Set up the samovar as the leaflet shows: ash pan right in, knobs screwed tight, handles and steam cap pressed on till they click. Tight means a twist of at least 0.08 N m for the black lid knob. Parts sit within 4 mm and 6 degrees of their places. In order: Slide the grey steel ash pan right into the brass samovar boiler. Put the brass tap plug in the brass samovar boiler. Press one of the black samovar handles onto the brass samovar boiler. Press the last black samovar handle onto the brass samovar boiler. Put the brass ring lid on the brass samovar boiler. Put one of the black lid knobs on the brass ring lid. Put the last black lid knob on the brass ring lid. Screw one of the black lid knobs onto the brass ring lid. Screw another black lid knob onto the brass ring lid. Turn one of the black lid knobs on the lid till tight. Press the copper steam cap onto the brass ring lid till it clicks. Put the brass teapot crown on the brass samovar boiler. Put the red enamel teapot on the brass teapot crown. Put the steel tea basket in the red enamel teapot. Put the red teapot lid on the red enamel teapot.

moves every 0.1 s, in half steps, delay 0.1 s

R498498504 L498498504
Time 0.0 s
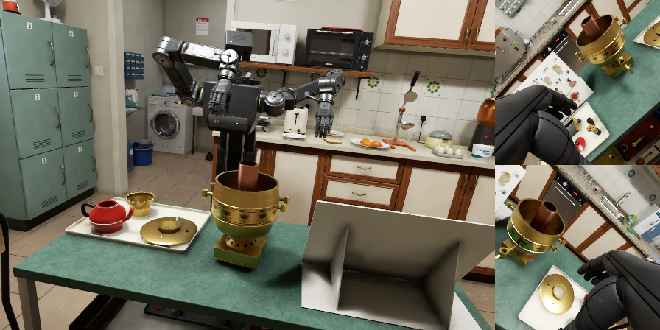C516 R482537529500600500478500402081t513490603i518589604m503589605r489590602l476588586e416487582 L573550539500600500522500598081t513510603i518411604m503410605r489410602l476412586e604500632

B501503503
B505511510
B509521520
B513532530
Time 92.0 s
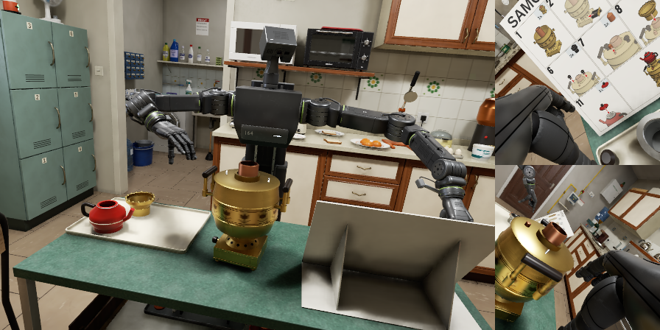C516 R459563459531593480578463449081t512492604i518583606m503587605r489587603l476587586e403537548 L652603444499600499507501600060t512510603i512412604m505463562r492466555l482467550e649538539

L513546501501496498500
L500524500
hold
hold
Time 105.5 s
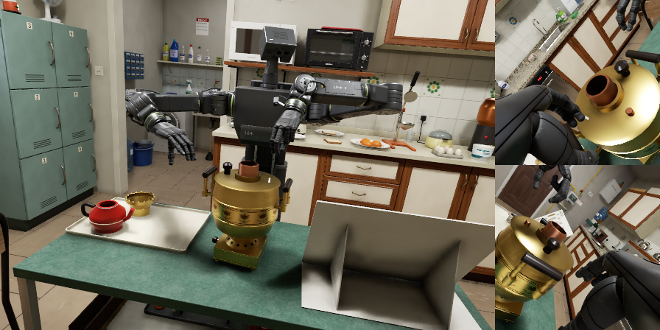C516 R459564458531593479577462449081t512492604i518583606m503587605r489587603l476587586e403537548 L531553466498600497546504589038t513486604i520436605m505435605r492466555l482467550e615512503

L612576528503488497500e589548562
L604584527503488499500e580554562
L600590525503488499500
L599592524503490499500
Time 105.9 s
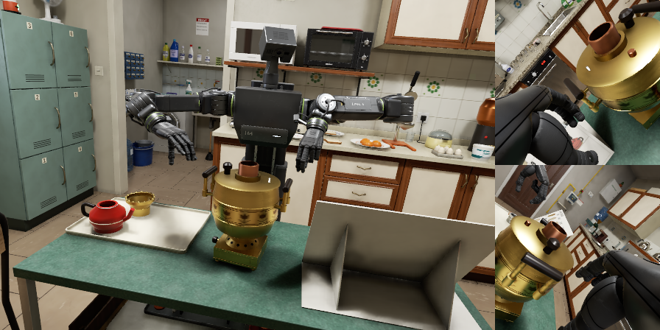C516 R459564459531593479577462449081t512492604i518583606m503587605r489587603l476587586e403537548 L548565470498600498541503591038t513486604i520436605m505435605r492466555l482467550e632520514

L597596524503490499500
L592602524503490499500
L587606526503490499500
L579606524501490498500
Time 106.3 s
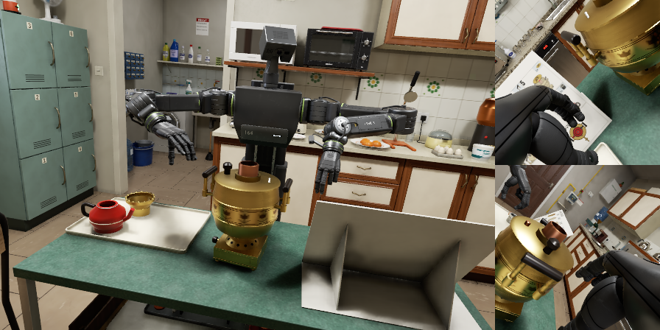C516 R459563459531593479577462449081t512492604i518583606m503587605r489587603l476587586e403537548 L567584475498600499534501594038t513486604i520436605m505435605r492466555l482467550e643530527

L573606524501492498500
L561600521501494498500
L547592517501496498500
L527572512
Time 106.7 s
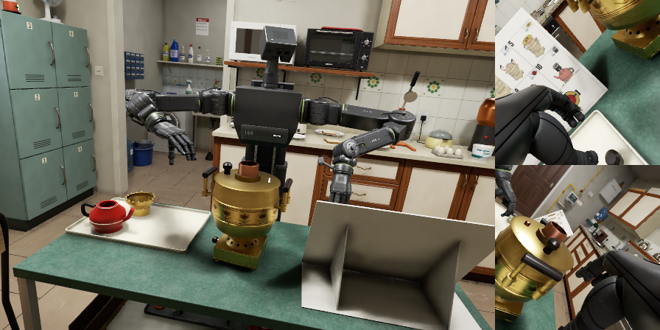C516 R459563459531593479577462449081t512492604i518583606m503587605r489587603l476587586e403537548 L579603478499600500530500595038t513486604i520436605m505435605r492466555l482467550e648536538

L514552508500498500500
L503528503
hold
hold
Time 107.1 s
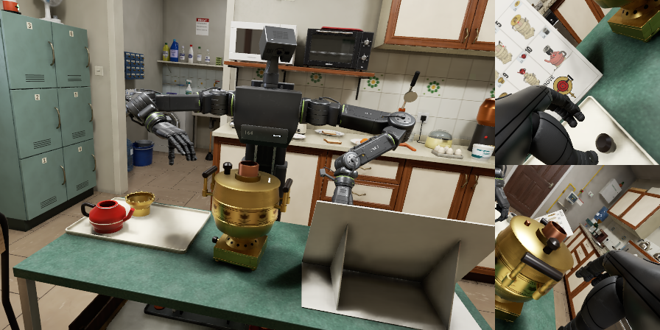C516 R459564458531593479577462449081t512492604i518583606m503587605r489587603l476587586e403537548 L582612479499600500529500596038t513486604i520436605m505435605r492466555l482467550e648538538

hold
hold
hold
L499498502
L497498503
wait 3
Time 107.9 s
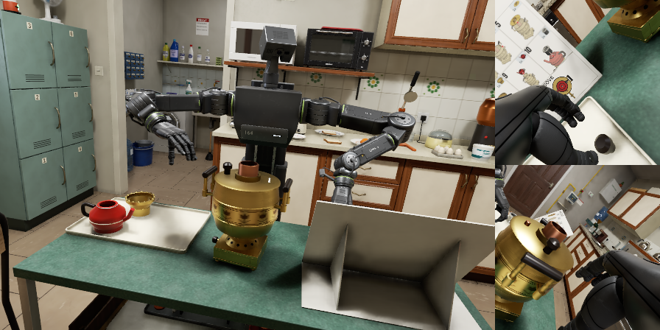C516 R459564458531593479577462449081t512492604i518583606m503587605r489587603l476587586e403537548 L581612479499600500529500596038t513486604i520436605m505435605r492466555l482467550e648538538

hold
Rt501499500i500504499r500499500
Ri501505498m501501500r500483500l501493503
Rt500498499i502505498m501502500r501460488l503469504
Rm502502500r502450463l506449488
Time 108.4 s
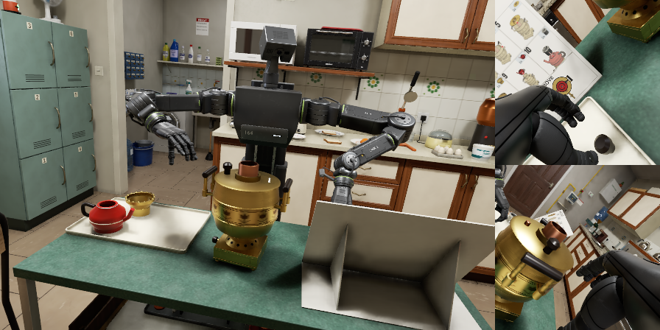C516 R459564458531593479577462449081t513491604i518586605m504588605r489577603l477582589e403537548 L581612479499600500529500596038t513486604i520436605m505435605r492466555l482467550e648538538

Rr502466456l505455465
Rt500499500m501501500r501487469l503478461
Rl500497477
Rl500502493
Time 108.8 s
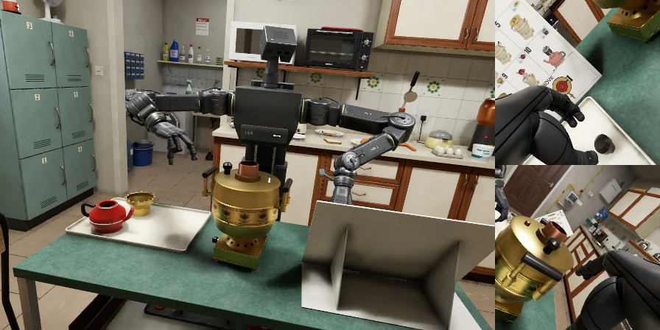C516 R459564458531593479577462449081t512489603i519585606m505589605r491534560l482532555e403537548 L581612479499600500529500596038t513486604i520436605m505435605r492466555l482467550e648538538

Rr500500498l500501498
L502512501
Rr500500498 L502530501
Rr500500498l500500499 L500546500
L499556502
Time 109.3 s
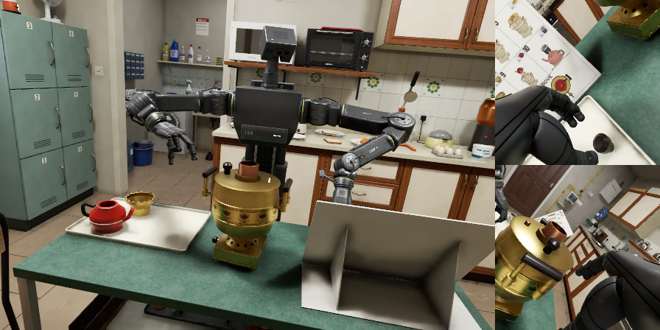C516 R459563459531593479577462449081t513490603i519585606m505589605r491534557l482533551e403537548 L581614479499600500529500596038t513486604i520436605m505435605r492466555l482467550e648539537

L497554501
L497546503t500499500i500501500m500501500
L498532504498500499500t500493500i500507500m500507500
Rl501499500 L500520504t500488500i500512500m500512500
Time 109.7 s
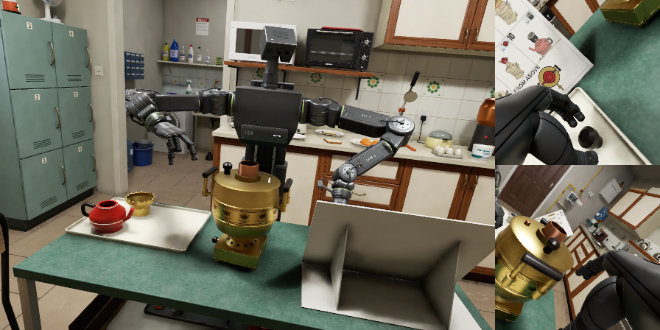C516 R459564458531593479577462449081t513490603i519585606m505589605r491534556l482533551e403537548 L581624479499600500529500596038t513486604i520436605m505435605r492466555l482467550e646542533

Lt500493500i500506500m500506500
Lt500494499i500502499m500503499
Lt501489497i499503498m500505497r500500498l500500498
Lt501484495i499507498m499508497l501500498
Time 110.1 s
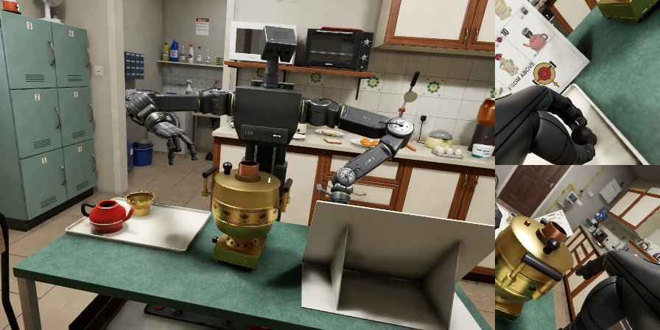C516 R459563459531593479577462449081t513490603i519585606m505589605r491534556l482533551e403537548 L581626479500600500529500596023t513478604i520444605m505442606r492466555l482467550e645543533

L500488500r500500497
L502472501t501485496i499508499m500509497l501500498
L502458501t500489497i500506498m500508497r500500498
L502452501t500491498i500505499m500507498r500500498l500500498
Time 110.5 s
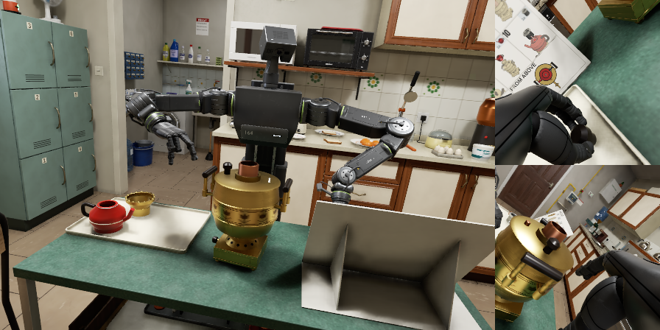C516 R459564458531593479577462449081t513490603i519585606m505589605r491534556l482533551e403537548 L581624479500600500529500596020t513476604i519444605m505443605r492466552l483467548e646543533

L500462500r500500498l500500498
Lr500500498
Lr500500498l500500498
L499498502
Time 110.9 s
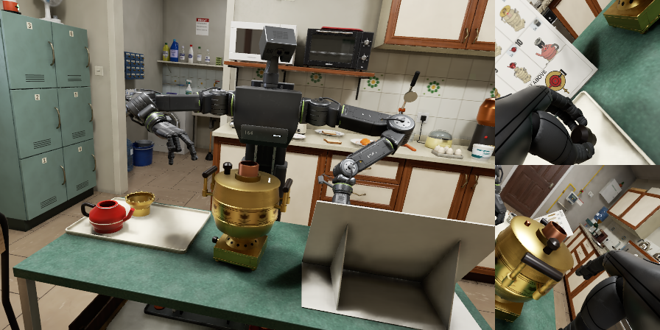C516 R459563459531593479577462449081t513490603i519585606m505589605r491534556l482533551e403537548 L582618479500600500529501596020t513477604i520445605m505443605r492466550l482467545e647540536

hold
Rt500501500i501501499m500498500 Lr500499499l500499499
R501492503503500499500t500506501i501496500m500493500 L499490502
R502482501504502500500t500511501i500491500m500487500 L499480502
R516468494514508504500t500515501i500493499m500488500 L493458497
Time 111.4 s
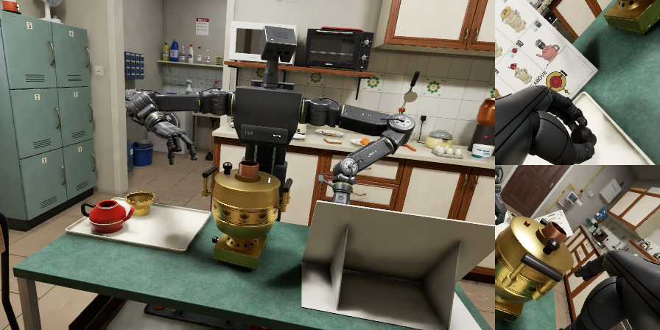C516 R459563458532593480577463448077t513493604i520581607m505585605r491534556l482533551e403537548 L581617479500600500529500596020t513477604i520445605m505443605r492465548l482466543e647540536

R533458484525516509500t500513500m500488500 L482436492r500499499l500499499
R555454481539524511500t500512500i500494499m500488500 L467412481503500499500e493476477
R568454485550530511500t500506500i500490500m500493500 L451398472e484472458
R578454487550536505500t500506500i500494500m500495500 L440390462t500489497r499499499e472466439
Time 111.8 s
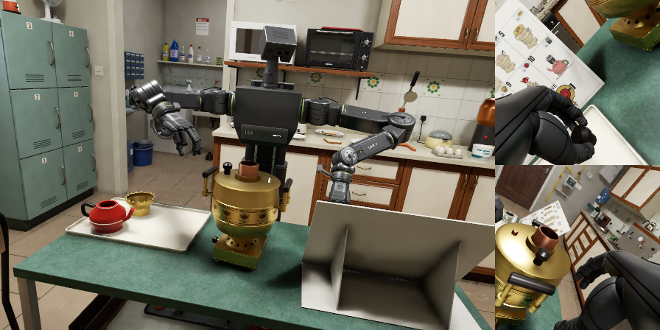C516 R465556456526596493573476435049t513509605i520572605m505569605r491534556l482532551e407531542 L578605477500600500529500596020t513477604i520445605m505443605r492465547l482465543e647538536

R584456489545540496500i500496500m500497500 L433392459503502499500
R583470491537542490500t500504500i500498500l500500499 L428394461503502497500t500488497
R579494496532538488500t500499500i500499500m500499500 L420396464t500490497
R560514498522526490500t500505500i500497500m500497500e527488475 L413398470502500496500i499504499e436448419
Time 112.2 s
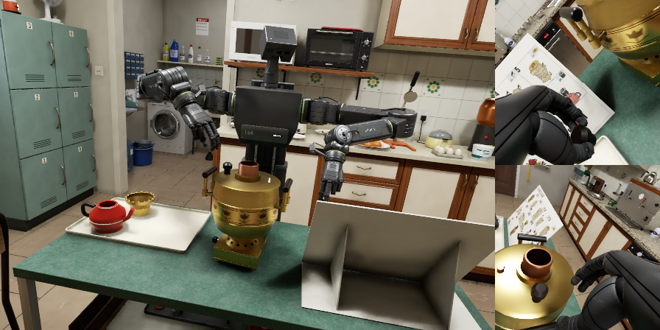C516 R480550454529595514555496416040t513514605i520566606m505565605r491534556l482533550e415522531 L566587469501600502530498596020t512476604i520446605m505443605r491464547l482465542e642532525

R538526504t499500500i500499500m500499500 L407400474t500490497e428442422
R517520506t500500499 L403402476501500498500t501488496i499505498m500508497e420434429
R506512507t500498500m500501500 L400406479t501487496e411418438
L395412479502500501500t500489498i499504499m500507498e401408447
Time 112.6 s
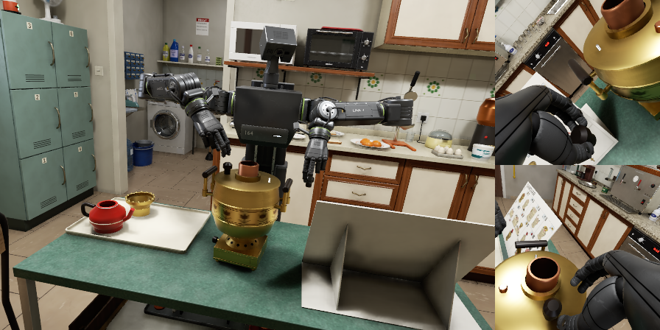C516 R487554455533593518547500412038t512514604i520565606m505564605r491534556l482533550e418521528 L550570464503600503529496596019t513476604i520446605m505443605r491464547l482465542e630522511

L391418475t500490498e393410454
L391426464500500500500e387420463
L396432449t501489497m500507497e386440466
L419458437500500500500t501487496i499505499m500508497e404470470
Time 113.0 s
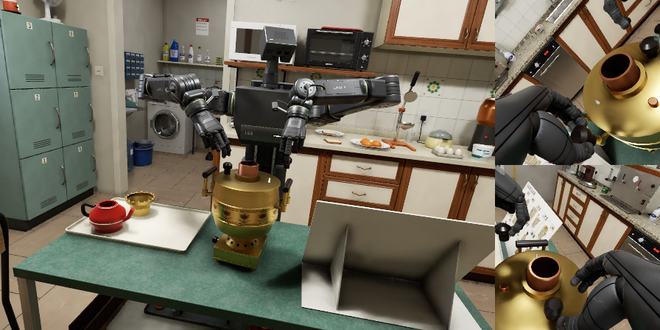C516 R487554455533593518548500412039t512513605i520565606m505565605r491534556l482533550e418521528 L531555459503600505529495595019t512476604i520446605m505443605r491464547l482465542e612507503

L445494432t501485495i499506498m500509496
L474522447
L492534470
L501528492
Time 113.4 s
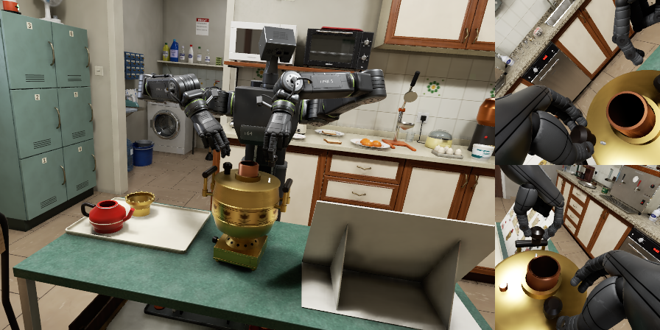C516 R487554455533592518548500412039t512513605i520565606m505565605r491534556l482533550e418521528 L520554448503600506529494595019t513476604i519446605m505443605r491464547l482465542e597504498

Lt500489497i499504499m500507498
Lt500491497i500503499m500506498
hold
hold
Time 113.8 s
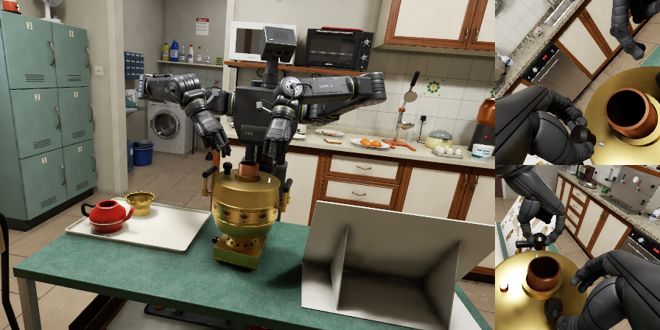C516 R487554455533593518548500412039t512513605i520565606m505565605r491534556l482533550e418521528 L521557448503600505529495595019t513476604i520446605m505443605r491464547l482465542e597506497

hold
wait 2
L504498502
R504498502
hold
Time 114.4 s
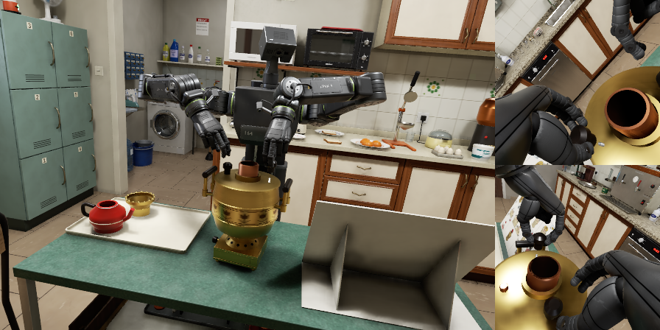C516 R487554455533592518548500412039t512513605i520565606m505565605r491534556l482533550e418521528 L521557448503600505529495595019t513476604i520446605m505443605r491464547l482465542e597506497

hold
hold
L499502506495500496500
L498502510492500494500
L496502509
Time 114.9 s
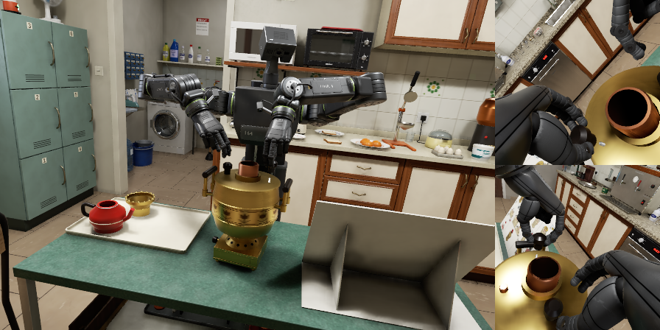C516 R487554455533592518548500412039t512513605i520565606m505565605r491534556l482533550e418521528 L521557448503600505529495596019t513476604i520446605m505443605r491464547l482465542e597506497

L498502505
L501508503498500499500
L501518503
L501524503
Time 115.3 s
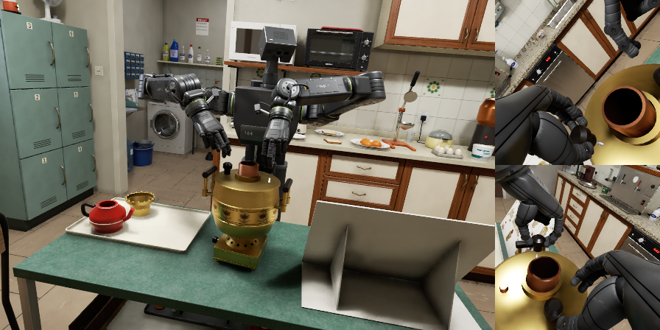C516 R487554455533592518548500412039t512513605i520565606m505565605r491534556l482533550e418521528 L520558448505600501529497596019t513476604i520446605m505443605r491464547l482465542e596505497

L500528504
L500526504
L502522505
L503514503
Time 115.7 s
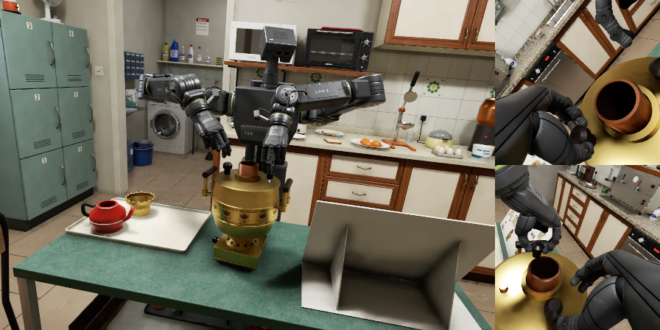C516 R487554455533592518548500412039t512513605i520565606m505565605r491534556l482533550e418521528 L520563449506600501529498596019t513476604i520446605m505443605r491464547l482465542e596507496

hold
hold
R505512504500502500500 L501500503500524500500t500488497i499505499m500509497e510502502
R511526505 L501500503500546500500t500487496m500510496
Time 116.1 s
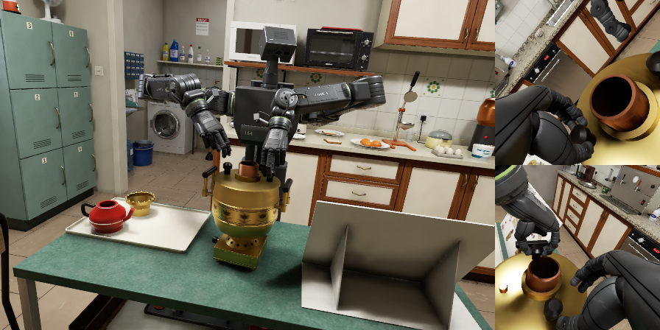C516 R487554455533592518548500412039t512513605i520565606m505565605r491534556l482533550e418521528 L520564449506600501529498596019t513476603i520446605m505443605r491464547l482465542e596508496

R518538508 L499500502500564500500t500486496i499506498
R522542510 L499500502500568500500
R517540510 L499500502500570500500i499505499
R514534508t500503500i500497500m500497500 L499500502501568503500
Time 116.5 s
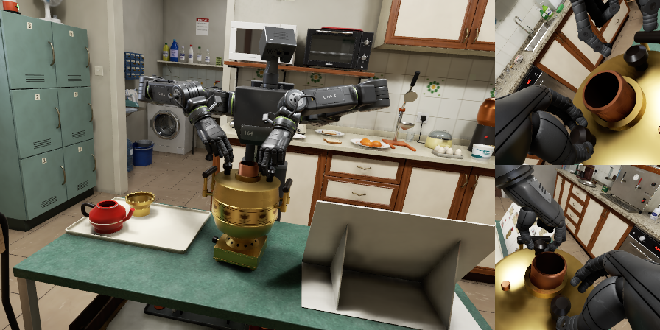C516 R490560456534593518547500412039t512513605i520565606m505565605r491534556l482533550e418523528 L520564449506600499558497581018t512476604i520447604m505443605r491464547l482465542e601510497

R508522506t500509500i500491500m500492500 L498500504501568503500
R505514504t500512500i500488500m500488500 L499500502501564503500t500488497i499503499m500507498
Rt500505499i500497499m500498499 L504500500502544505500t500496499i500501499m500502499
Rt501510498i500498499m500498499r500500498l500501499 L510502498507512510500t500501500i500499500m500499500e511514500
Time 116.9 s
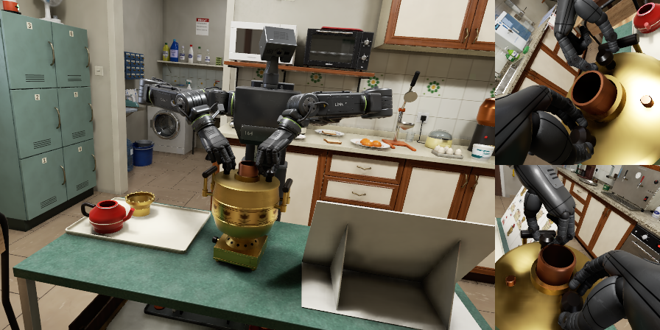C516 R491564456534592518547500412029t512518605i520560606m505560605r491534556l482533550e418525527 L520564449505600498583497555018t512476604i520447605m505444605r491464547l482465542e605517496

Rt502516495i499496498m500496497l501500498 L510502498505458509500i500498500m500499500
Rt502516495r500500497l501500498 L506502501503410503500t500502500i500498500m500498500
Rt501516495i499492498m500492497l501500498 L501500503500378500500t500502500i500498500m500498500
Rt501515496r500500498l501500498 L500498504500368500500t500505500i500495500m500496500r500501501l500500501e442444498
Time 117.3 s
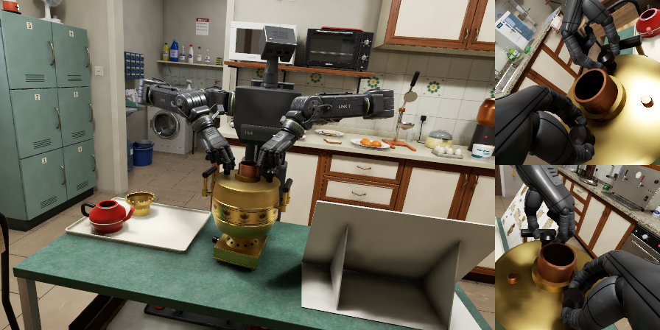C516 R491565456534592518547500412021t513524604i519556605m505557604r491533553l482533548e418525527 L521565448501600501578499563023t512478604i520444605m505441605r491464547l482465542e606515497

Rt501514496m500491498r500500498l500500498e503496497 L499496502497366501500t500505500i500493500m500496499e417446494
Rr500500498l500500498 L499496502496366498500i500493501m500496500r500502505l500501503e388428500
Rr500500498l500500498 L499496502496364498500t500503500i500496500m500499500r500501504l501502505e357410515
R501498503 L502496501497370497500t501497501i500502501m500502501r500501507l501502506e347416524
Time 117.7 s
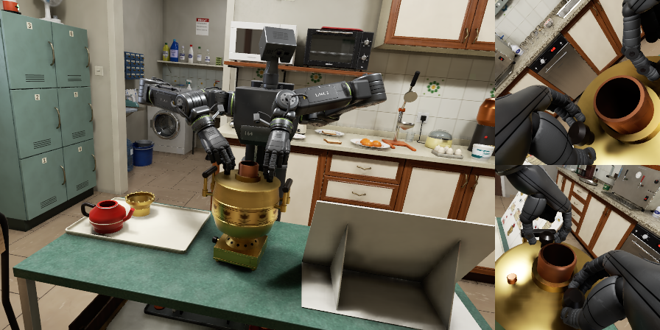C516 R491565456534592518547500412020t513523604i520556605m505557605r492533551l482533546e418524527 L521565449499600502509498600034t512483604i520437605m505436605r491465549l481465544e594505497

Rt501515495r500501498l500501498 L502492501497406497500t501492501i500509500m500508500e386450519
L502492501497450497500i500509500m500509500e437482509
Lt500495499i500503499m500503499
L504498502498506499500t501490497i499504498m500504498r500500498l500500498
